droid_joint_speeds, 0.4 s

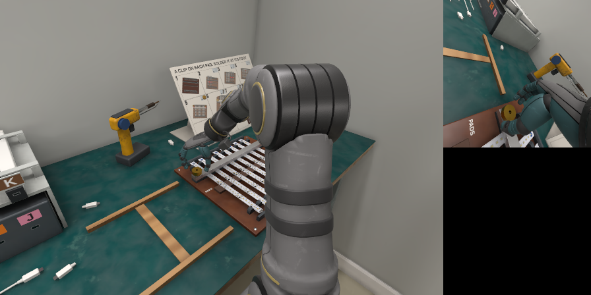R joints 34 15 -2 103 43 55 -91, 461 -160 51, 0 0 -100, 85 53 0, 46, tips 13 10 104, 18 69 105, 4 69 105. Torso joints 379. Base. Camera 21 172 450, 61 -60 -52, -69 -72 2

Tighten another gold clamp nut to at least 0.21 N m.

[0.03, 0.70, 0.19, -1.04, -0.49, 1.17, -0.97, 0.43, 0.000, 0.000, 0.000, 0.000, 0.000, 0.000, 0.000, 0.000, 0.000, 0.000, 0.000, 0.000, 0.000]
